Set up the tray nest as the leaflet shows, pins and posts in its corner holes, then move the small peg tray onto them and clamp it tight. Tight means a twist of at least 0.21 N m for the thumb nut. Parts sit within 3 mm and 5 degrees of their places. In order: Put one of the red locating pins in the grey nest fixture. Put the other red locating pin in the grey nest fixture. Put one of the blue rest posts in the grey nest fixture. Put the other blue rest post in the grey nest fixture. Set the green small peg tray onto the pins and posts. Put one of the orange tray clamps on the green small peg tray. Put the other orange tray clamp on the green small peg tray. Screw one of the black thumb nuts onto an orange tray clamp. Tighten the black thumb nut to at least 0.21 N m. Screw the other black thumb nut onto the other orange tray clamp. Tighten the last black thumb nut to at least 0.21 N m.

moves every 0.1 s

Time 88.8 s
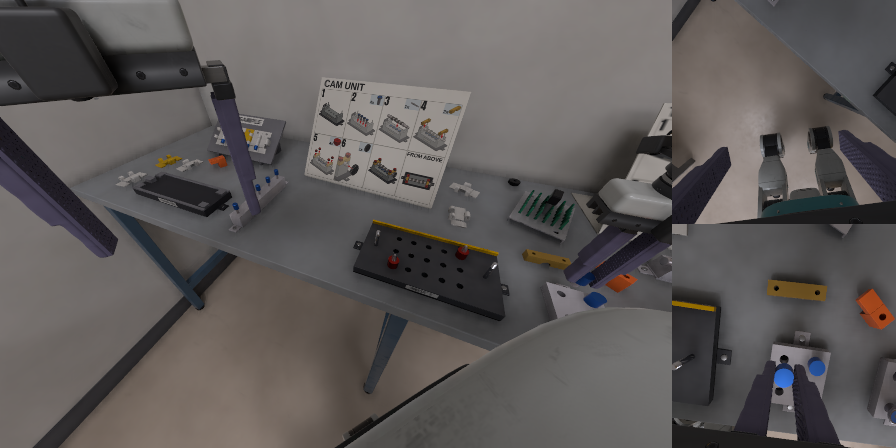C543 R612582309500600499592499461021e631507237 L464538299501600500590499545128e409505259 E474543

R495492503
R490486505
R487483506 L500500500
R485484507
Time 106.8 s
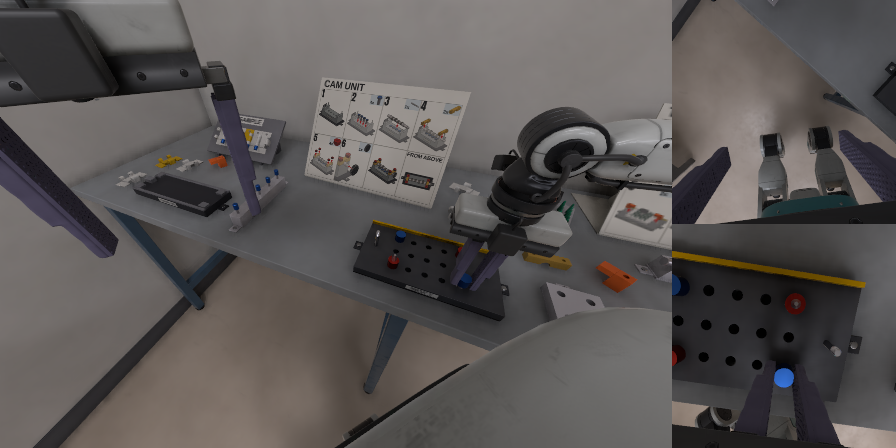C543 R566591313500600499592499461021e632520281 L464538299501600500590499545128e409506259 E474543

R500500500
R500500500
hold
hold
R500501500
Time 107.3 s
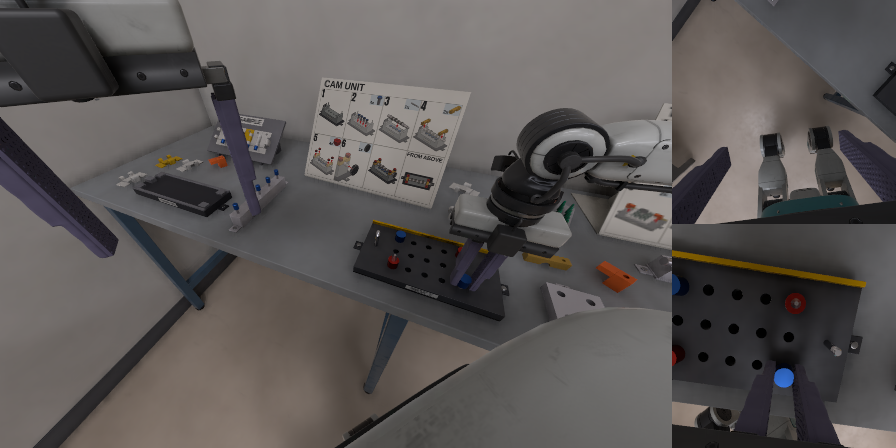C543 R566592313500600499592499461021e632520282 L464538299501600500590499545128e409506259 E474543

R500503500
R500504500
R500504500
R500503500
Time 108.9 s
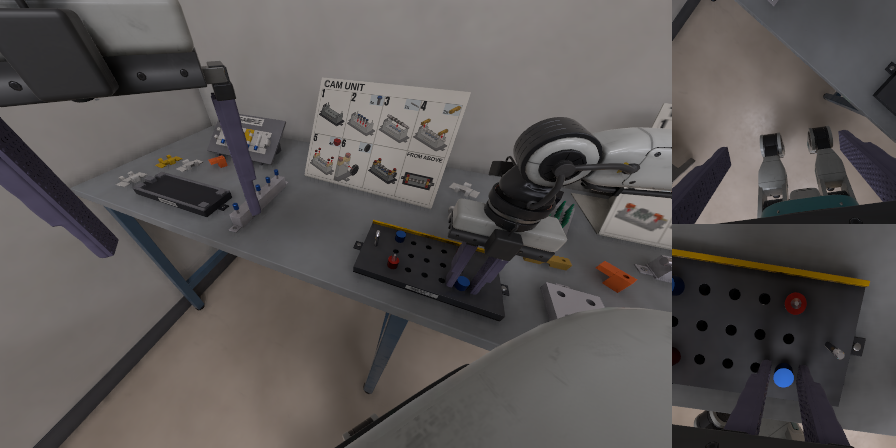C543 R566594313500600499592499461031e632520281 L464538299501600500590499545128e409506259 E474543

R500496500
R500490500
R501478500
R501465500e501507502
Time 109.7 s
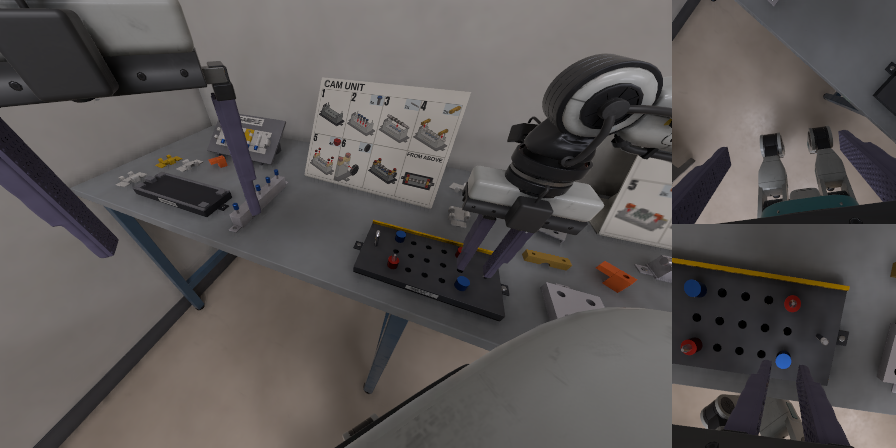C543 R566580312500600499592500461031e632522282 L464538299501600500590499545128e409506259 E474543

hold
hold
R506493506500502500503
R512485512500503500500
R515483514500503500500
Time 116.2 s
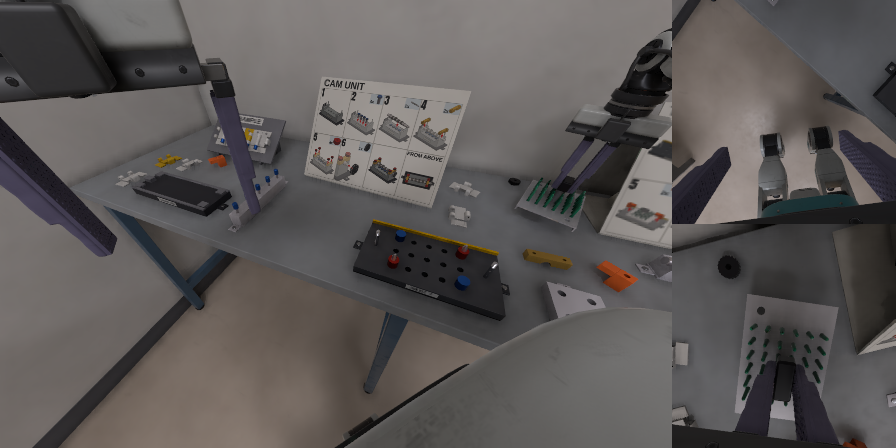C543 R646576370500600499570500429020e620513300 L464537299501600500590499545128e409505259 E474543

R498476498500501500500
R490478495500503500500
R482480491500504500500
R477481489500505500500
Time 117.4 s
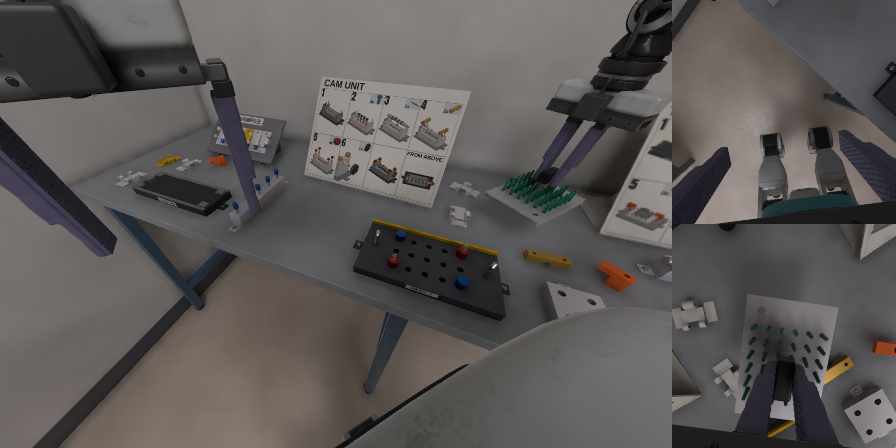C543 R616564356500600499541499409020e627508285 L464537299501600500590499545128e409505259 E474543

R471499487500511501500
R471499487500511501500
R471498486500511500500
R470498486500511500500
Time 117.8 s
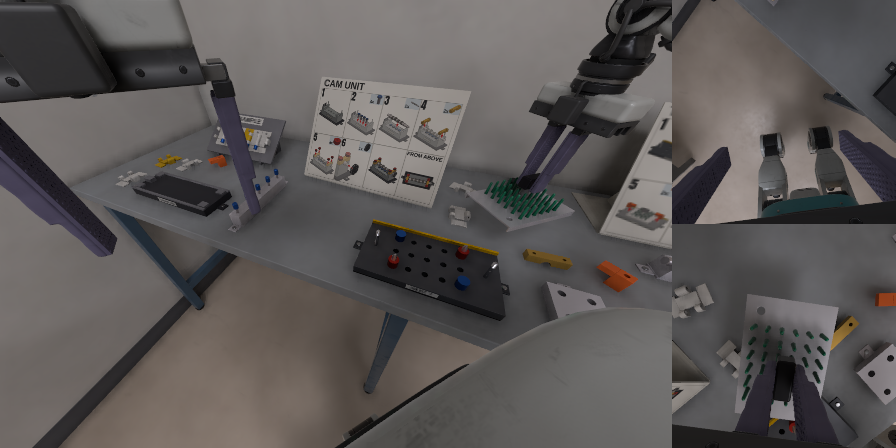C543 R603564350501600500525499403020e627505282 L464537299501600500590499545128e409505259 E474543

R470498486500510501500
R472498487500510501500
R472499487500511501500
R471499487500511500500
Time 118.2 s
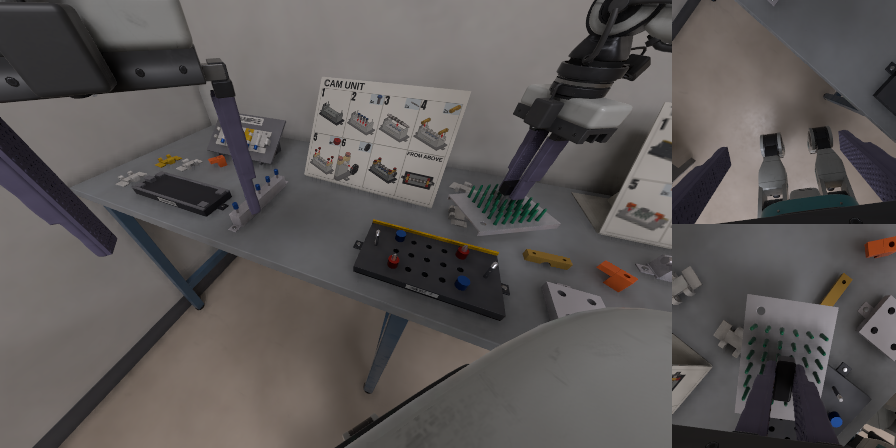C543 R590564344500600500509500400020e626502280 L464537299501600500590499545128e409505259 E474543

R471499487500511500500
R471499487500511501500
R471499487500511501500
R472499487499511501500
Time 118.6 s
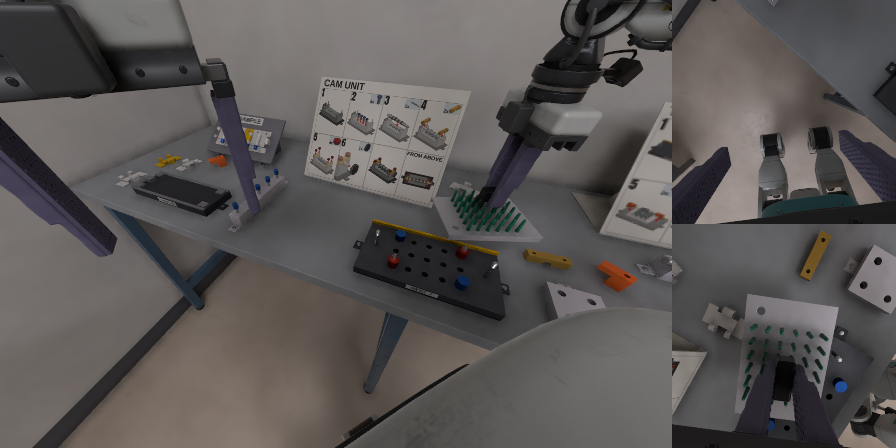C543 R577564338500600500492500400020e623497281 L464537299501600500590499545128e409505259 E474543

R471499487500511501500
R471499487500511500500
R472498487500511500500
R472499487500511501500
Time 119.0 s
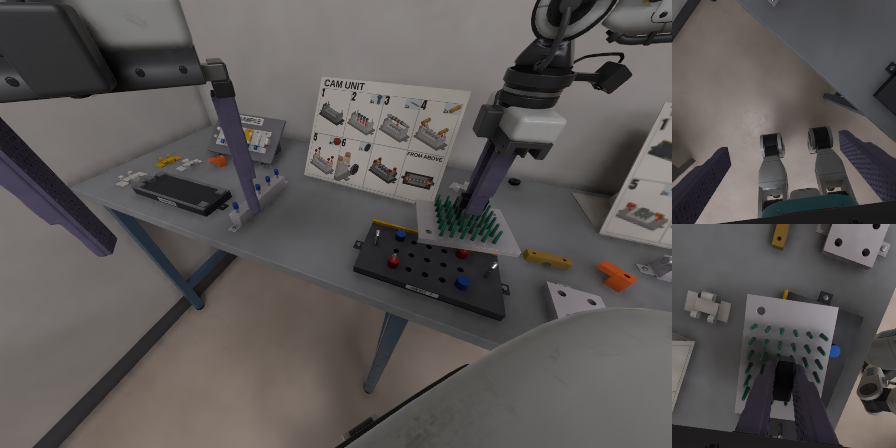C543 R564564332500600500475500403020e619491282 L464537299501600500590499545128e409505259 E474543

R472500487500510501500
R478503489500508501500
R484507492500506500500
R487509494500506500500
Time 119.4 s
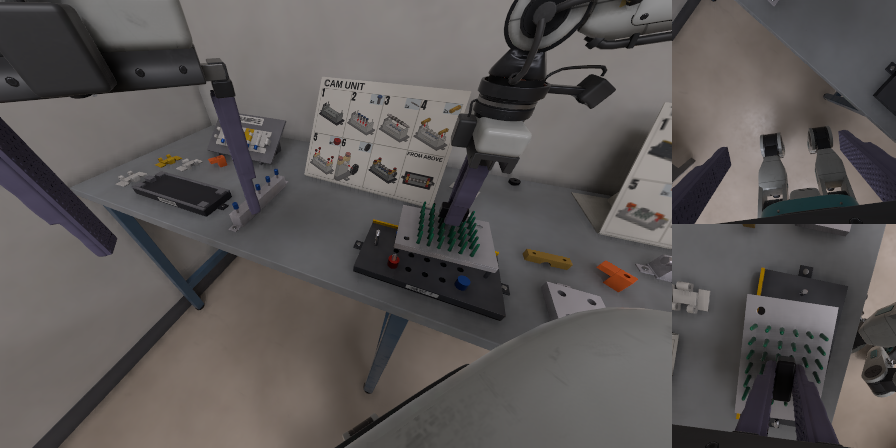C543 R555566328500600500464500407020e614486283 L464537299501600500590499545128e409505259 E474543

R488509495500505500500
R492508497500503501500
R498507499
R501507500
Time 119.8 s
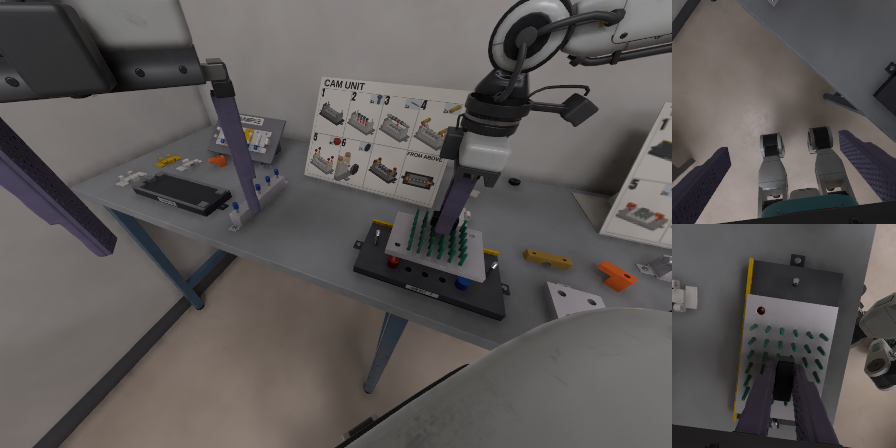C543 R552570327499600500460500408020e612485285 L464537299501600500590499545128e409505259 E474543

R500506500
R499503500
hold
hold
R501502498
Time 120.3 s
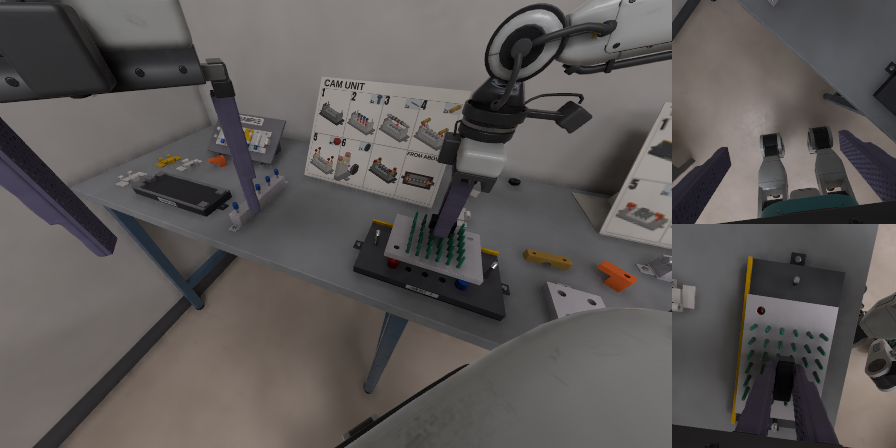C543 R552572327499600500460500408020e612485285 L464537299501600500590499545128e409505259 E474543

R501506498
R500506498
R500504499
R500503500
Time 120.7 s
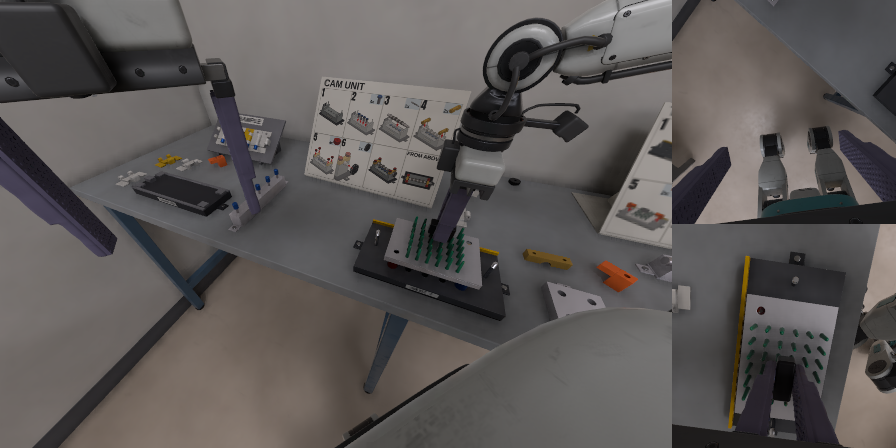C543 R552574326499600500461500408020e612486286 L464537299501600500590499545128e409505259 E474543

R500503500
R500503500
R500502500
R500502500
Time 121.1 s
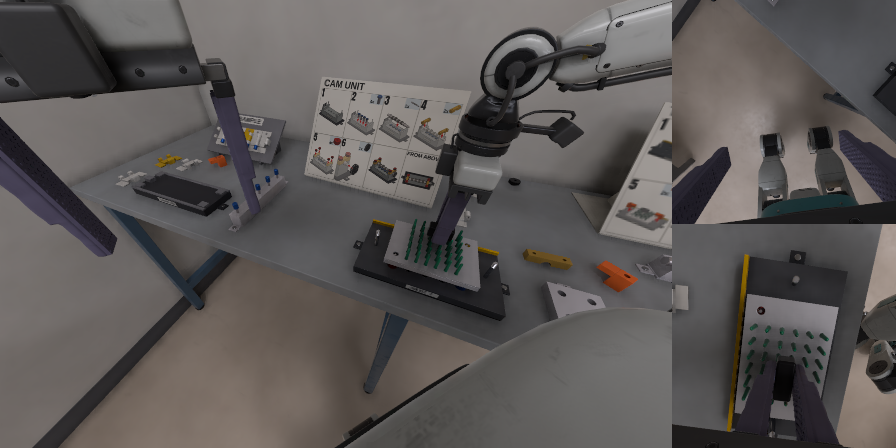C543 R552576326499600500460500408020e612486286 L464537299501600500590499545128e409505259 E474543

R500503500
hold
hold
hold
R500500500
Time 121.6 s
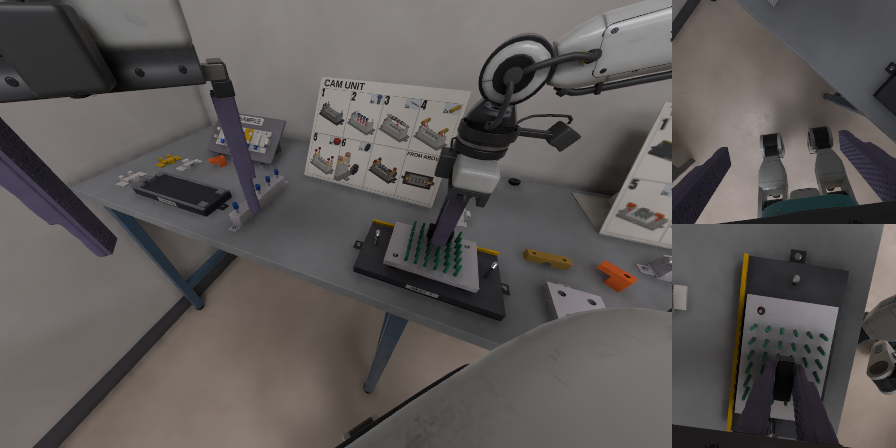C543 R553577326499600500460500408020e612486287 L464537299501600500590499545128e409505259 E474543

R500501500
R500502499
R500502499
R500502500
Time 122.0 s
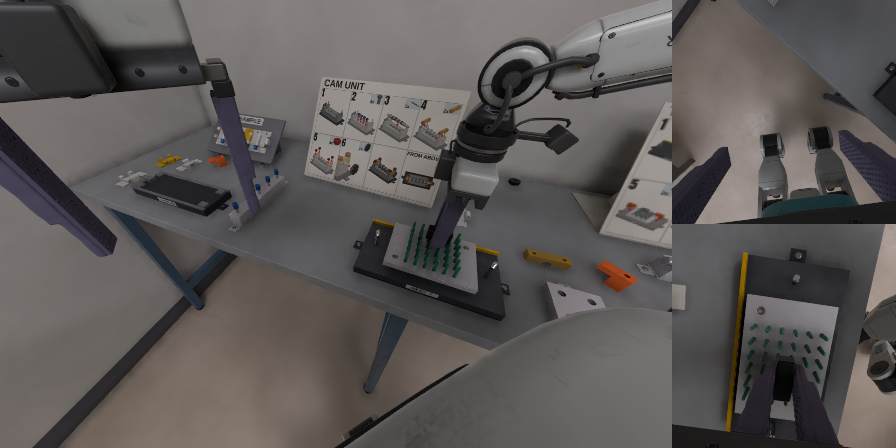C543 R552578326499600500460500408020e612487287 L464537299501600500590499545128e409505259 E474543

R500502500
R500501500
R500501500
hold
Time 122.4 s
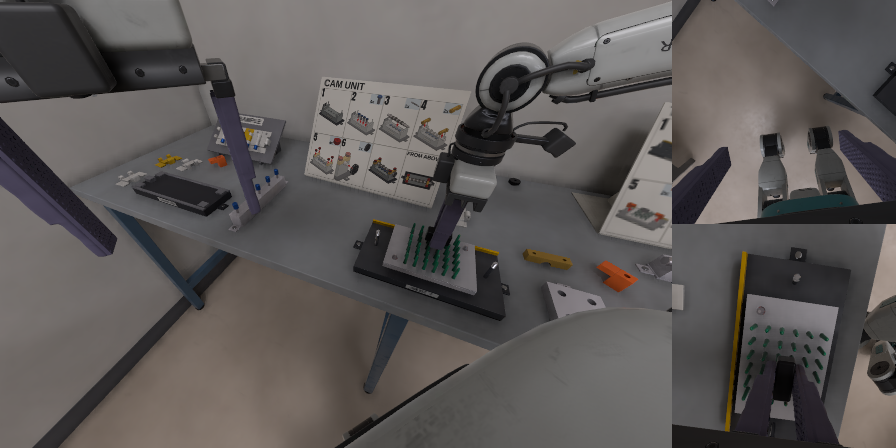C543 R552579326499600500460500408020e612487288 L464537299501600500590499545128e409505259 E474543

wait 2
R500500500
R500501500
hold
R500501500
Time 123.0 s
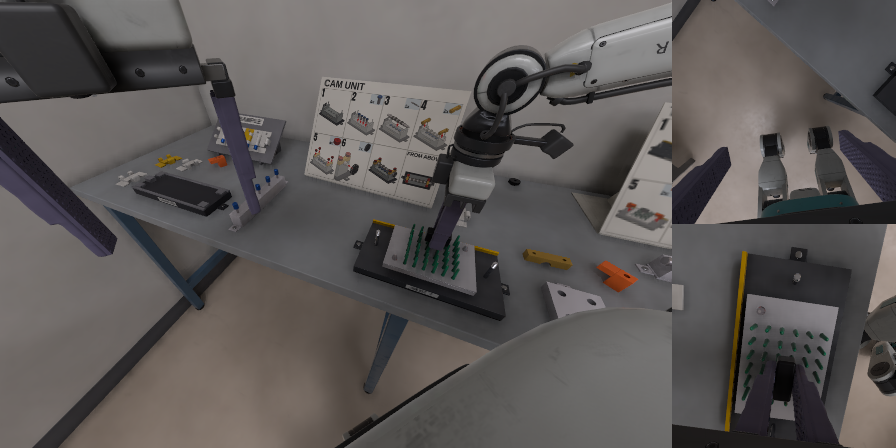C543 R552580326500600500460500408020e612487288 L464537299501600500590499545128e409505259 E474543

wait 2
R500501500500500500514
R500500500
hold
R500498500
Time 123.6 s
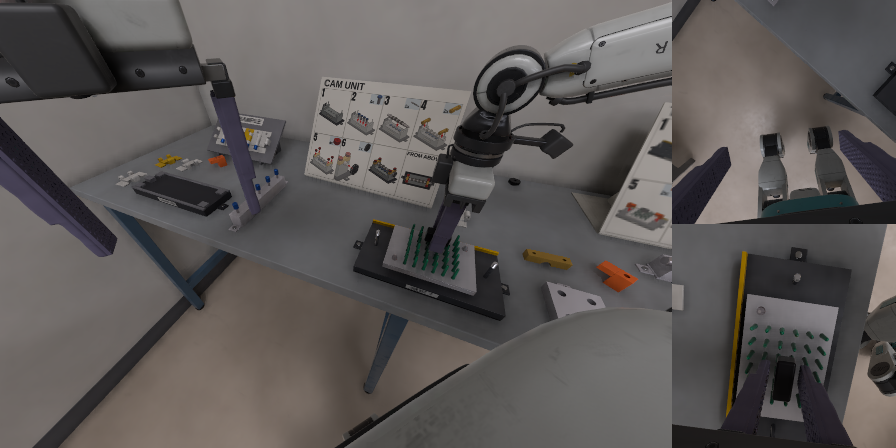C543 R552580327500600500460500408034e611487288 L464537299501600500590499545128e409505259 E474543

R500491499
R500483500
R500476500
R500473500
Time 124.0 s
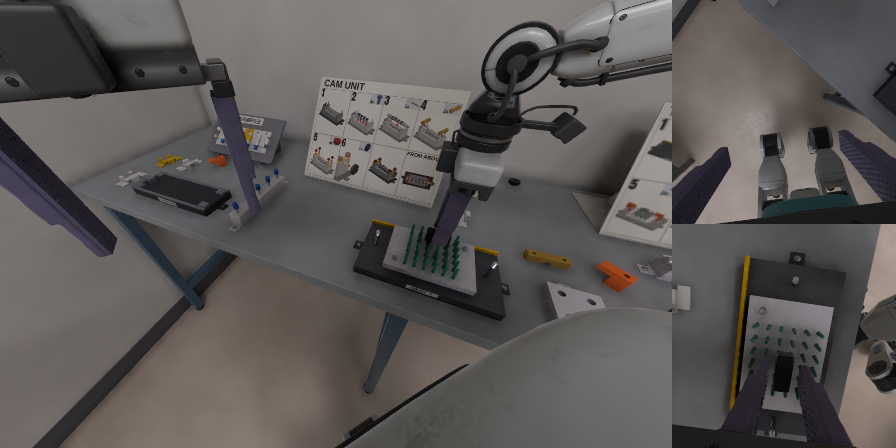C543 R553573326500600500461500408034e612485286 L464537299501600500590499545128e409505259 E474543

R499481500
hold
R500500500
hold
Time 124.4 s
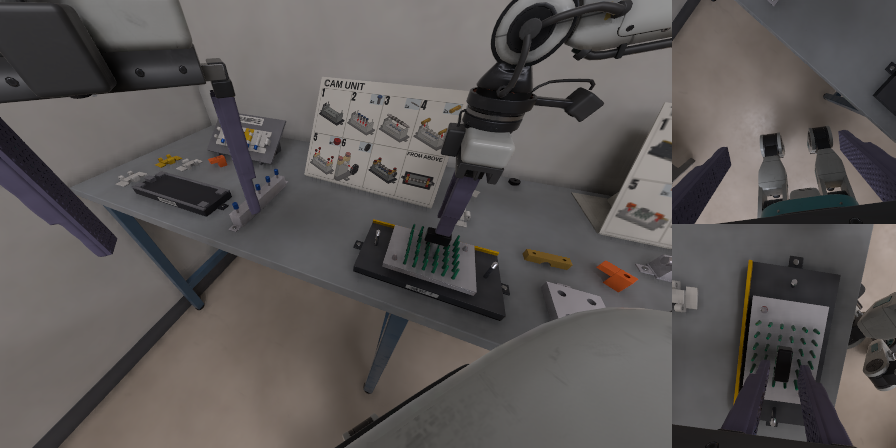C543 R552568326500600500461500408034e612484284 L464537299501600500590499545128e409505259 E474543

R503500500500501500505
R519496498500504500500
R537493496500508500500
R546497495500510500500e528517470
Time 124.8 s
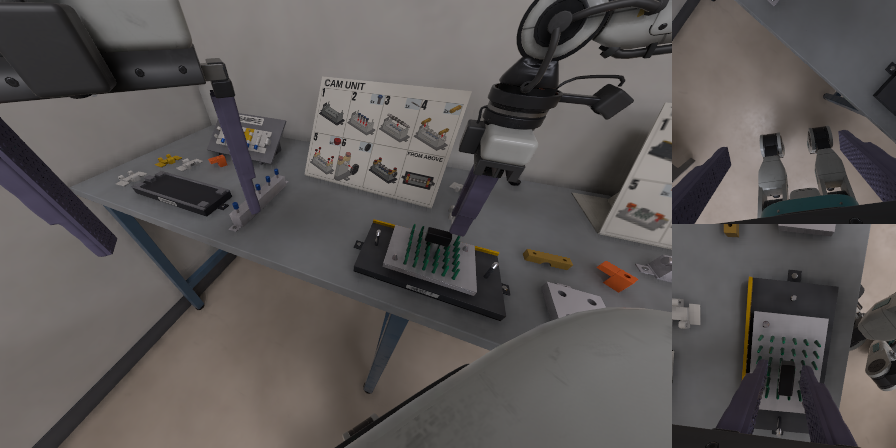C543 R560567326499600500455500411039e618488279 L464537299501600500590499545128e409505259 E474543

R548503494500511500497
R549506493500511499500e516509464
R551507493500511499500
R551507493500511499500
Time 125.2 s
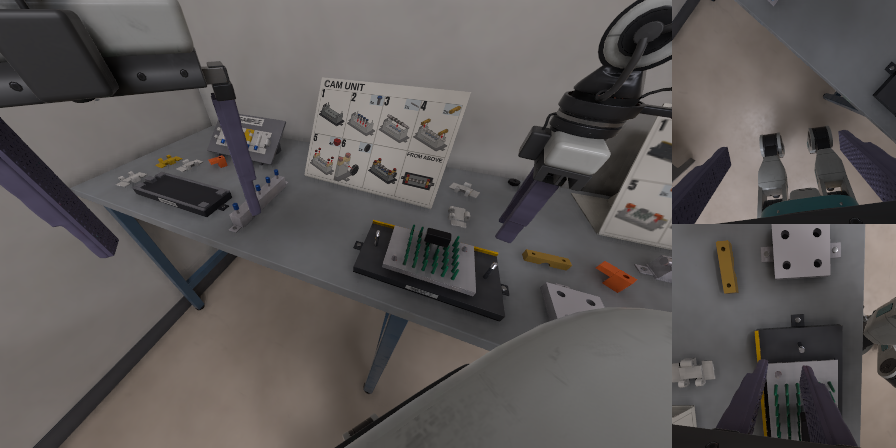C543 R581569323498600500441499419036e626494263 L464538299501600500590499545128e409506259 E474543

R550507494499511499500
R550507493499512498500
R551507493500512498500
R552506493500511499500
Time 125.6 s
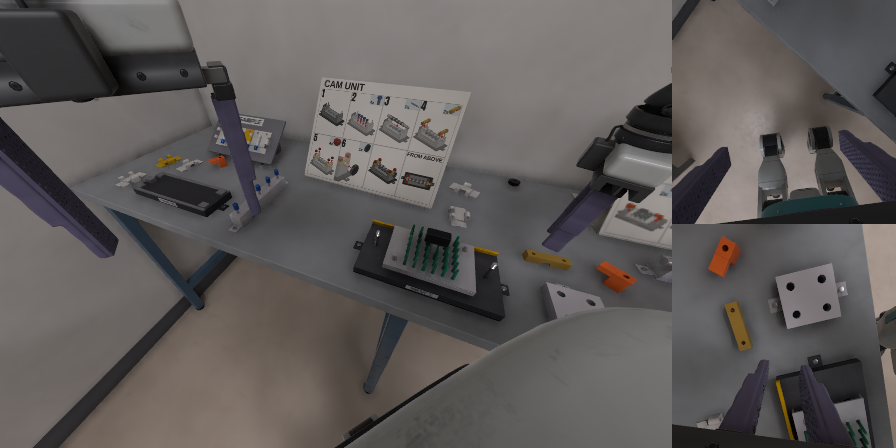C543 R602572321499600500428499431036e627495251 L464538299501600500590499545128e409506259 E474543

R551506493500511499500e504511482
R550507493500511499500
R549507493500511499500
R549506493500511499500
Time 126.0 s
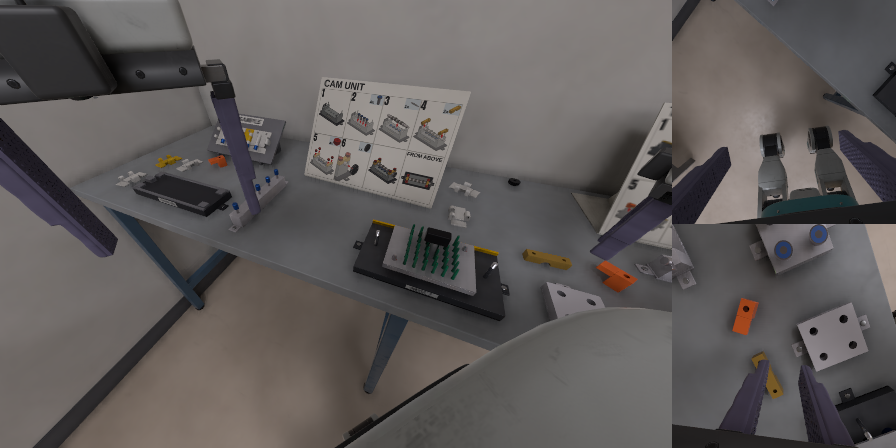C543 R624575318498600500417499444036e628498244 L464538299501600500590499545128e409505259 E474543

R547507494500511499500
R536513496500508499500
R523519498500505499500
R517523499499504499500
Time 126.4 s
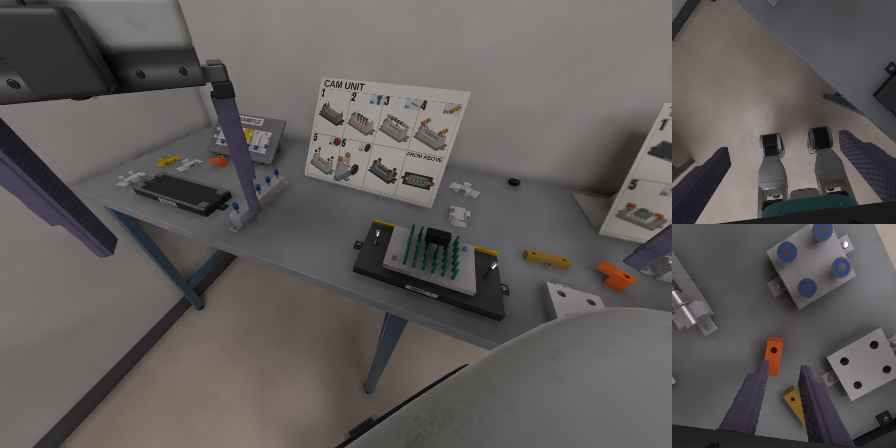C543 R639580316498600501411499454036e629501244 L464538299501600500590499545128e409505259 E474543

R515522499500503499500
R510513499500502499500
hold
hold
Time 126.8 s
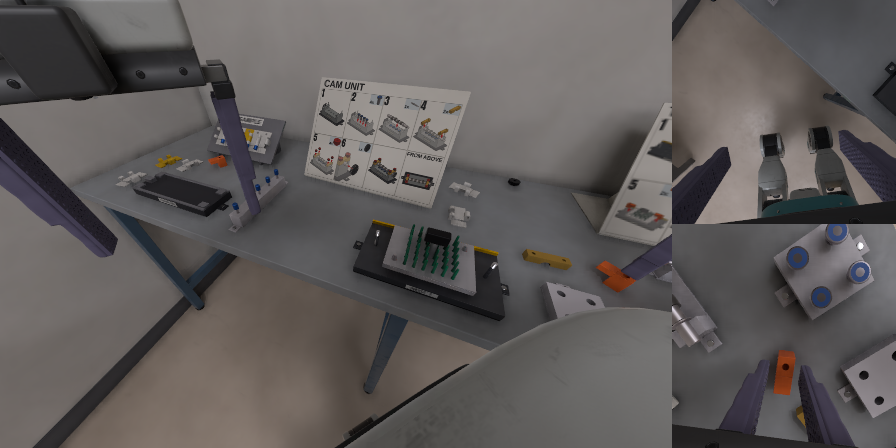C543 R644586316499600500410499457036e630502245 L464538299501600500590499545128e409505259 E474543

hold
R499510499
R498519498500499500500e504507499
R498519498
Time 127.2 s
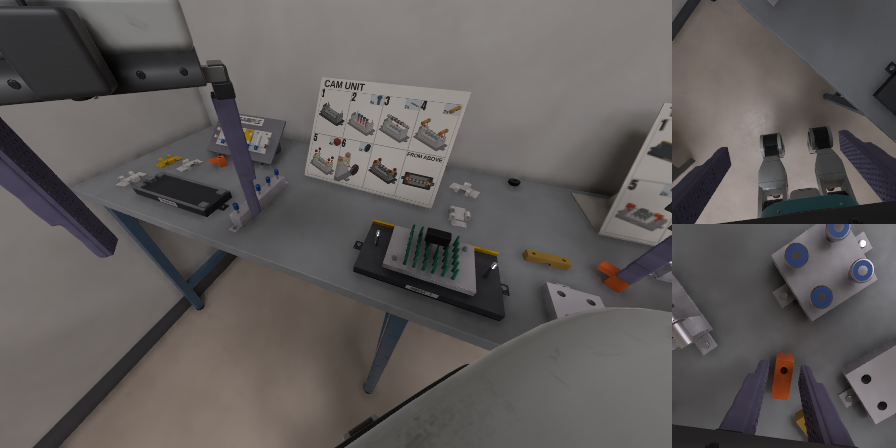C543 R643591315499600500410499457036e631504245 L464538299501600500590499544128e409505259 E474543

R500514500
R500511500
R499510500
hold
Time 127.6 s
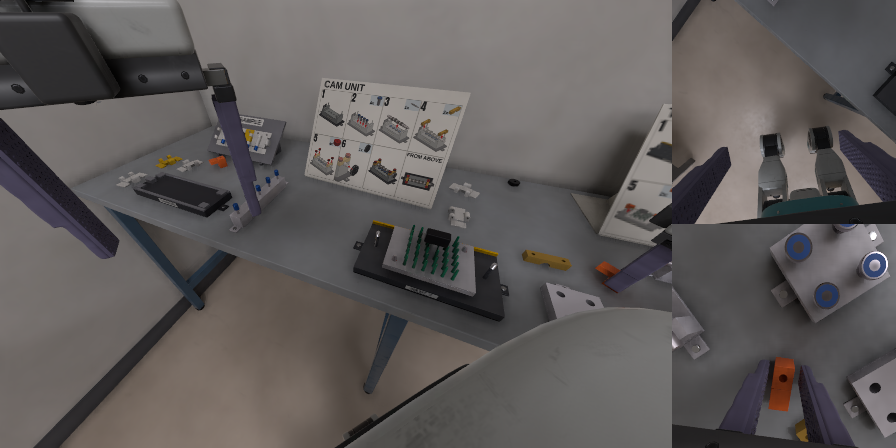C543 R643596315499600500410499456036e632505246 L464538299501600500590499545128e409506259 E474543

R500502500
hold
hold
R501500500500500500490
R502500500500500500464
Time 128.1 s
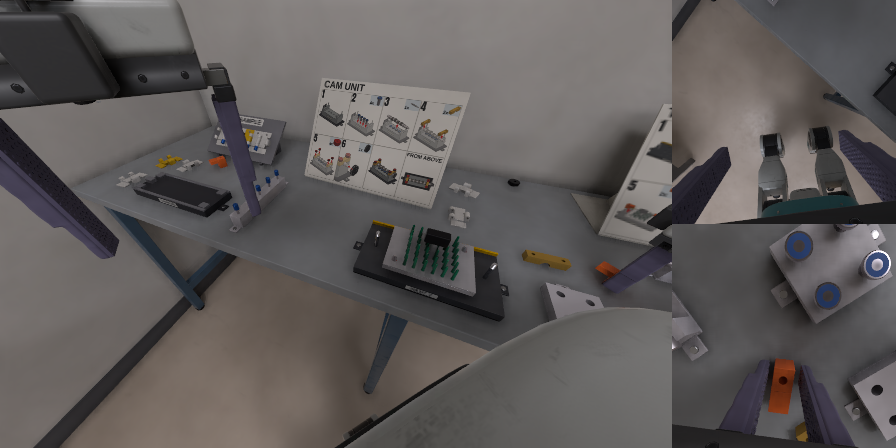C543 R643597315499600500410499456036e632506246 L464538299501600500590499545128e409506259 E474543

R501500500
hold
hold
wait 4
R500497500
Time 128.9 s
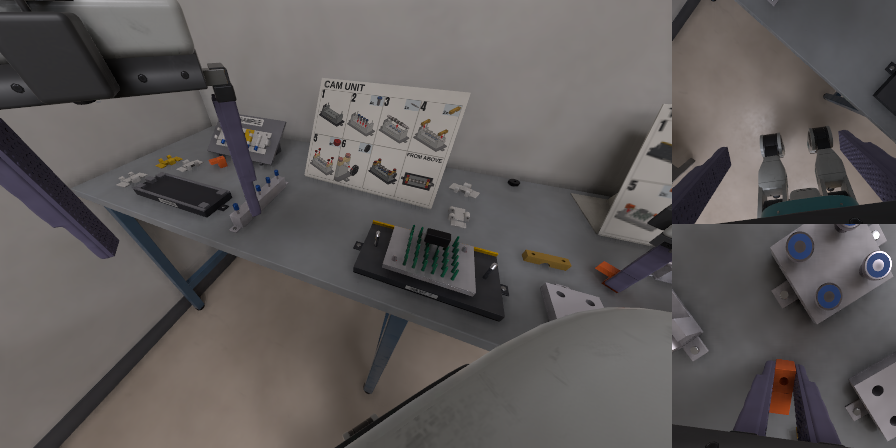C543 R643597315499600500410499456022e632506246 L464538299501600500590499545128e409506259 E474543

R500493500
R500486500
R500482499
R500487500
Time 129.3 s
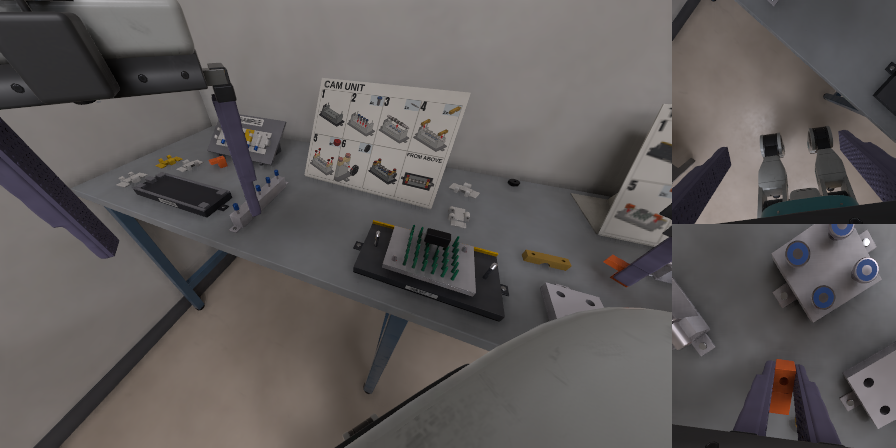C543 R643591315499600500410499456022e631504245 L464538299501600500590499545128e409506259 E474543

hold
hold
hold
R497489500500498500500
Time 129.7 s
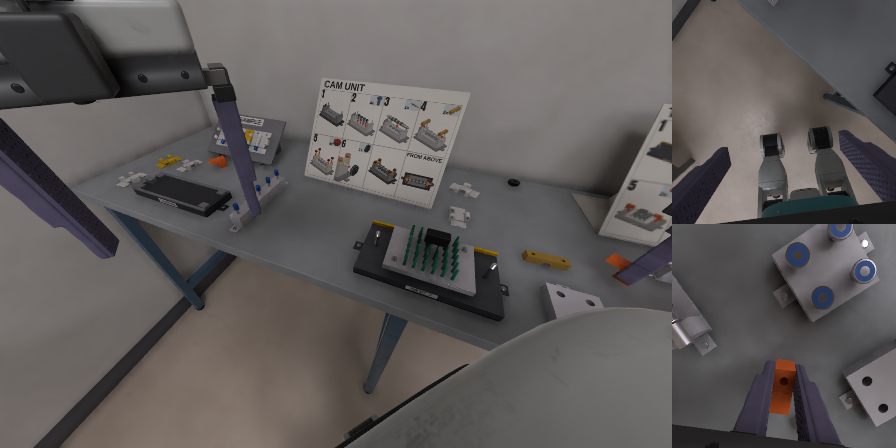C543 R643590315499600500410499456022e631504245 L464538299501600500590499545128e409506259 E474543

R493478501500496500500
R491473500500496500500
R489475500500496500500
R478483501500492500500
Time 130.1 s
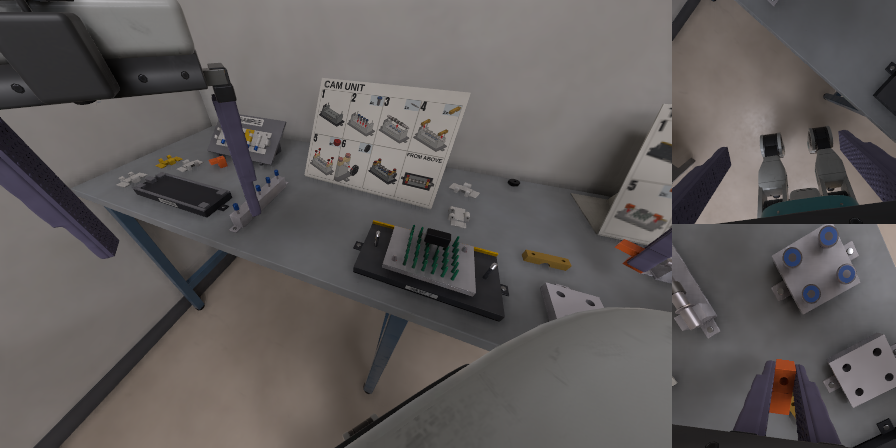C543 R639579315500600500413500450022e629501243 L464538299501600500590499545128e409506259 E474543

R465492502500488500500
R458496502500487500500e500501499
R457496501500487501500
R458496501500487501500
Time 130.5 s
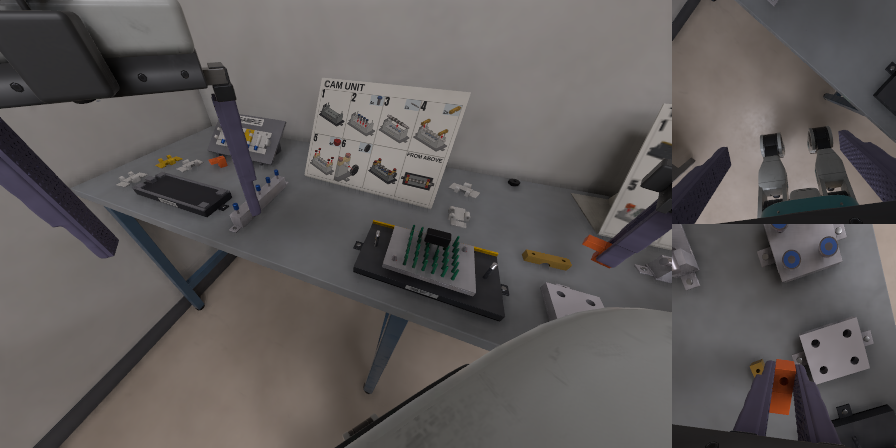C543 R621577316500600500425500434022e629500242 L464538299501600500590499545128e409506259 E474543

R459496501500487501500
R458497502500488501500
R457497502500487501500
R458496501499487501500
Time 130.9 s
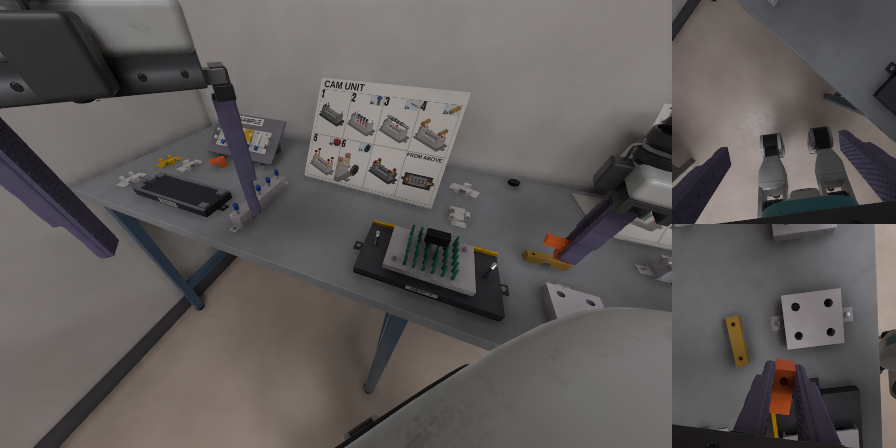C543 R603576316500600500440500420022e629500246 L464538299501600500590499545128e409506259 E474543

R458496501499487501500
R457497501500487501500
R458498501500488501500
R462503501500490501500
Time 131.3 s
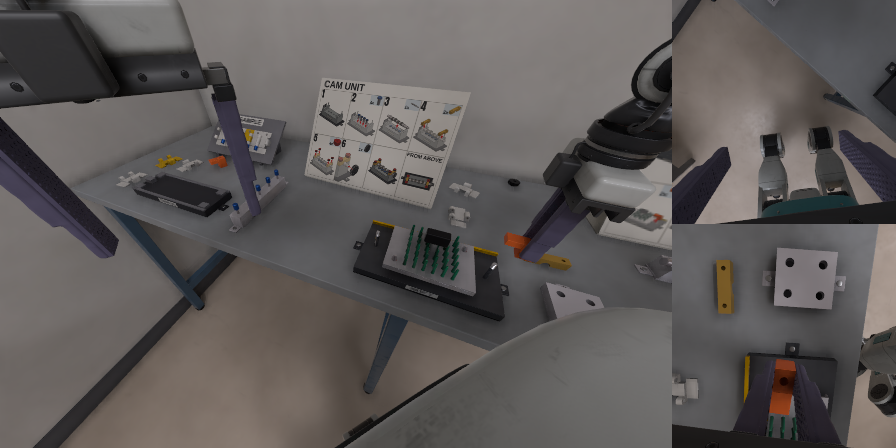C543 R585575316500600500455500411022e630501257 L464538299501600500590499545128e409506259 E474543

R467509501500492501500
R480511500
R493510500
R499506500
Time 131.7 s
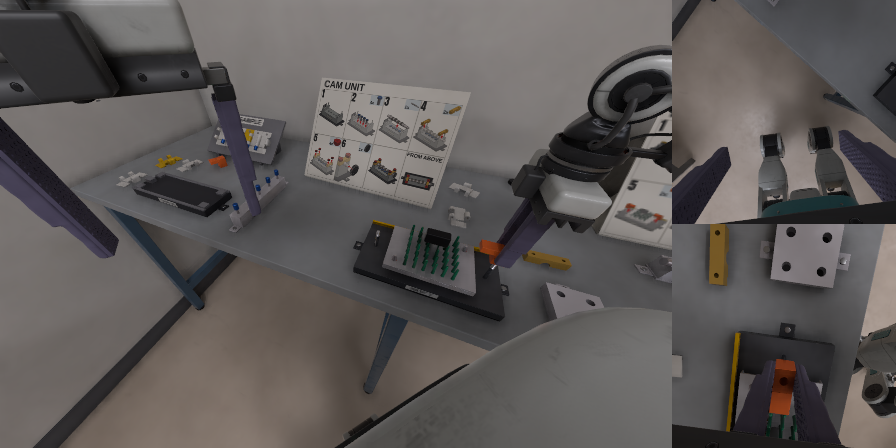C543 R578579316499600499460499408022e631503265 L464538299501600500590499544128e409506259 E474543

hold
R500500500500499500500
hold
hold
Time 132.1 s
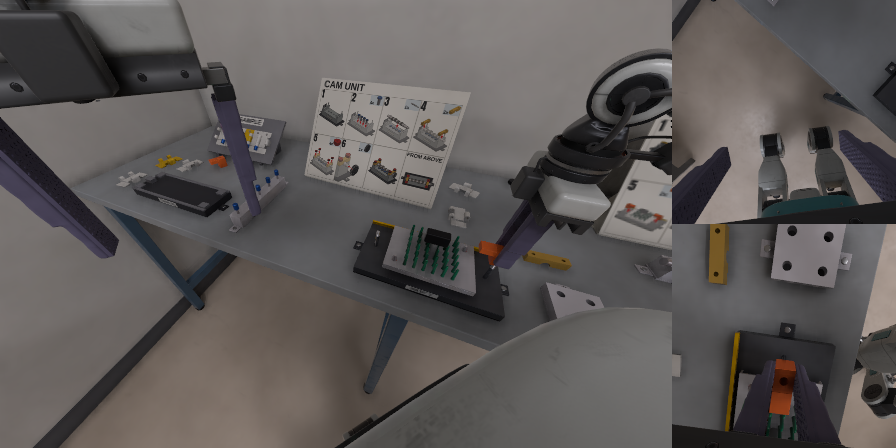C543 R578579316499600499461499408022e631503264 L464538299501600500590499545128e409506259 E474543

R501501500
R501502500
R501502500
R500502500
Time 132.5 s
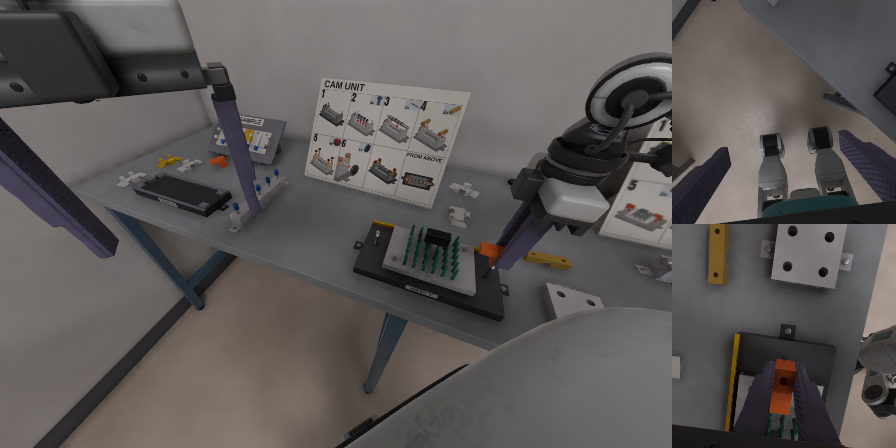C543 R578580316499600499461499408022e631503264 L464538299501600500590499545128e409506259 E474543

R500502500
R500503499
R500503499
R500502500
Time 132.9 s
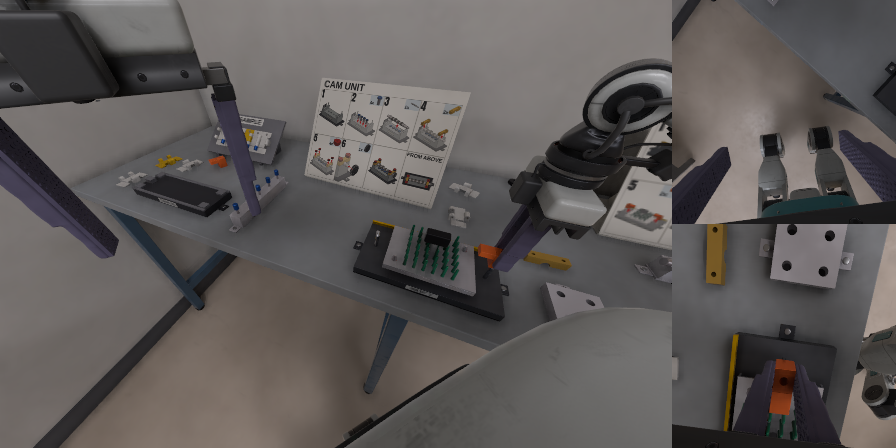C543 R578581316499600499461499408022e631503264 L464538299501600500590499545128e409506259 E474543

hold
hold
hold
R500502500
R500503500
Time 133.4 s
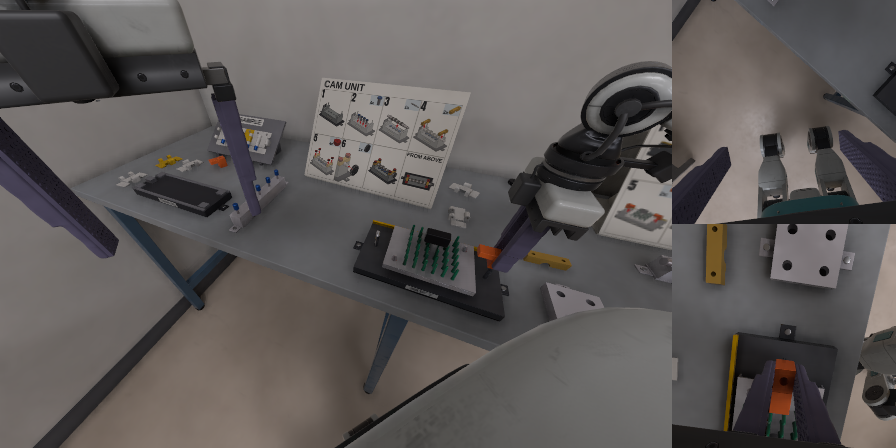C543 R578582316499600499461499408022e631503265 L464538299501600500590499545128e409506259 E474543

R500504500
R499504500
hold
hold
hold
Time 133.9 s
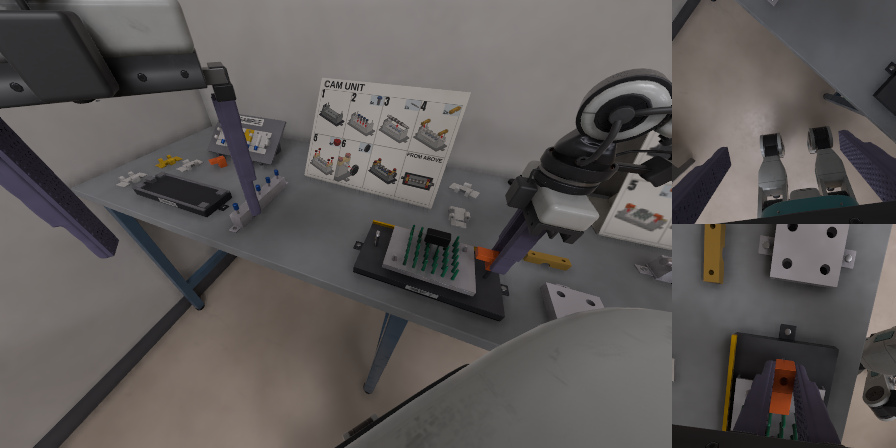C543 R578583316499600499461499408022e631503265 L464538299501600500590499545128e409506259 E474543

R501502499
R501504499
R500505500
R500505500
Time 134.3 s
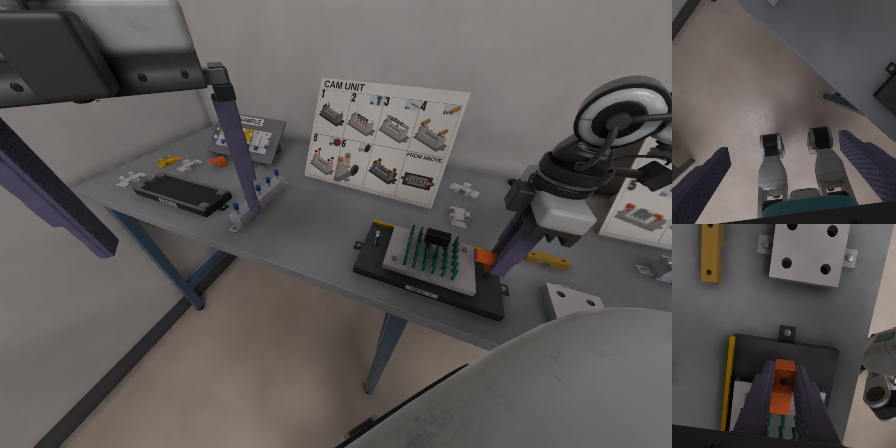C543 R578585316499600499461499408022e631503265 L464538299501600500590499545128e409506259 E474543

R500506500
R500506500
R500505500
R500505500
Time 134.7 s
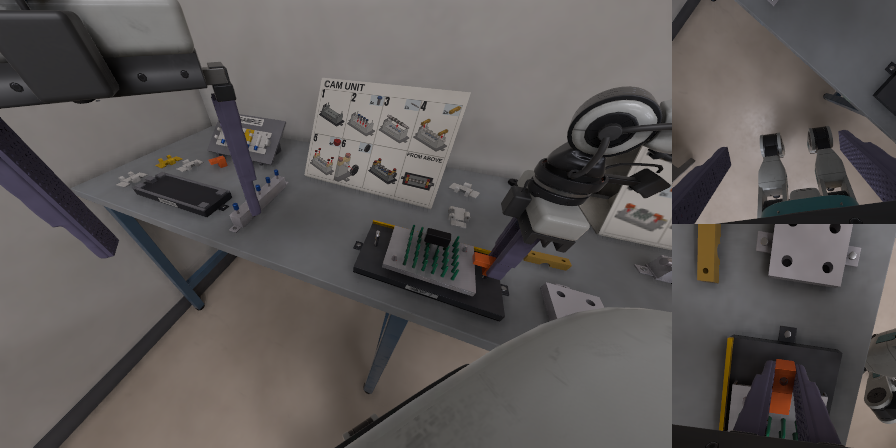C543 R578588316499600499461499408022e631504266 L464538299501600500590499545128e409506259 E474543

R500505499
R500506499
R500506500
R500505500
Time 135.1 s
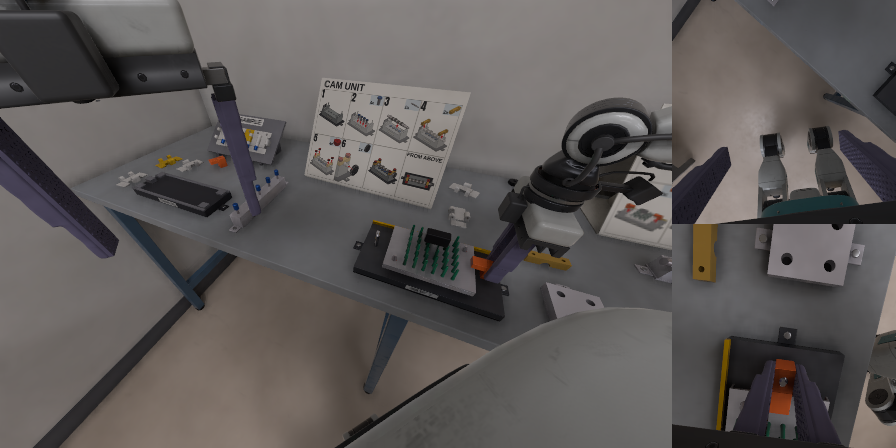C543 R578590316499600499461499408022e631504266 L464538299501600500590499545128e409506259 E474543

R500504500
R500503500
R500503500
R500503500
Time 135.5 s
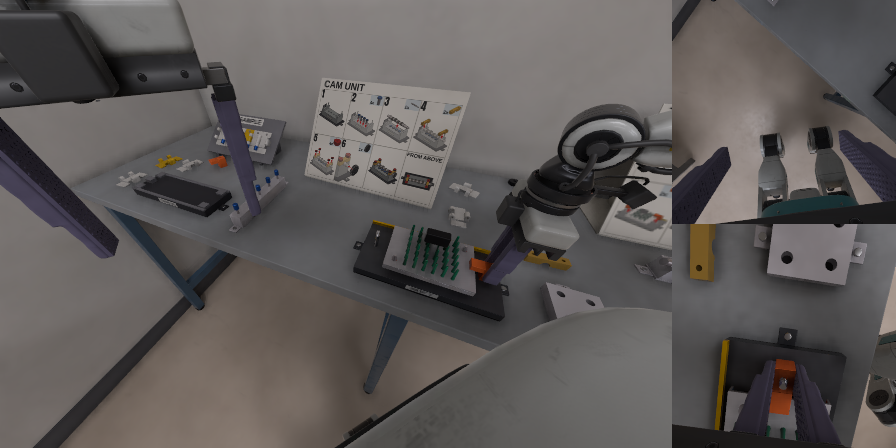C543 R578592316499600499461499408022e631504267 L464538299501600500590499545128e409506259 E474543

R500502500
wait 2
R500500500500500500515
R500500500500500500513
hold
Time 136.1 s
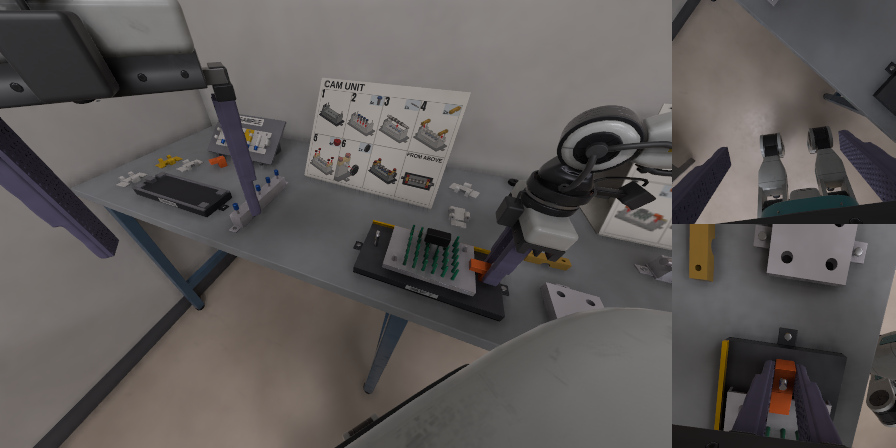C543 R578592316499600500461499408034e631504267 L464538299501600500590499545128e409506259 E474543

R500498500
R500491500
R500482500
R500471501
